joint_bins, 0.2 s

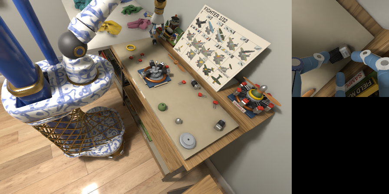R joints -17 50 6 63 -6 68 13, 617 202 924, 0 -1 -100, 99 17 0, 44, tips 0 -30 147, 26 15 147, -26 14 146. Torso joints 518. Base. Camera 52 -597 1451, 35 49 -80, 88 -47 10

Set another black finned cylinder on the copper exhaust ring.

127 131 128 124 128 130 129 78 128 128 128 128 128 128 128 128 128 128 128 128 128
